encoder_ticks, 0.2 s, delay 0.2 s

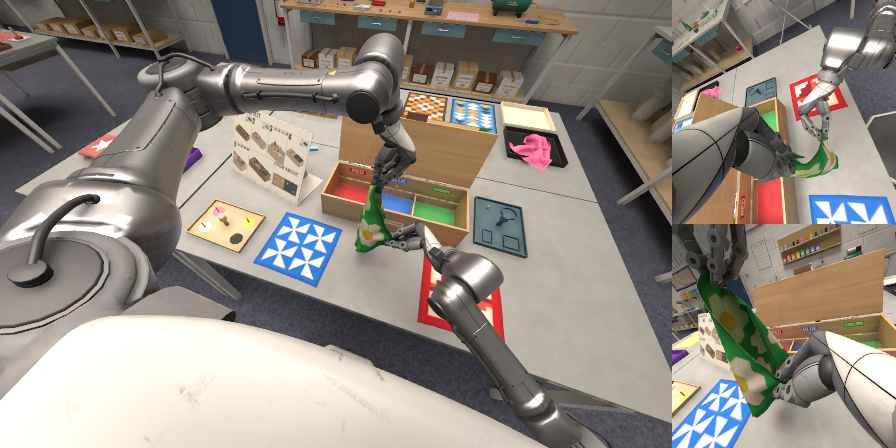R joints 8 29 -44 130 16 -53 77, 486 -5 198, -2 77 -63, 100 3 1, 0, tips 17 42 135, 26 52 135, 7 51 136, -12 51 131. L joints 76 49 -62 123 85 -80 22, 532 63 365, -13 30 -95, -38 87 32, 0, tips 17 -42 135, 26 -56 136, 6 -55 136, -11 -51 132. Torso joints 855. Base. Head 20 54. Camera 123 25 743, 54 20 -82, 34 -94 0
2141,2375,1553,3521,2226,1444,2923,0,17,42,135,26,52,135,7,51,136,-12,51,131,2913,2610,1346,3450,3013,1140,2304,0,17,-42,135,26,-56,136,6,-55,136,-11,-51,132,855,0,0,2048,2277,2668

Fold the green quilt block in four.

2231,2466,1554,3569,2320,1347,2899,0,19,62,128,22,43,131,6,46,133,-12,51,131,2878,2640,1346,3479,2958,1165,2372,0,20,-64,128,22,-43,131,6,-48,133,-11,-51,132,854,0,0,2048,2277,2668
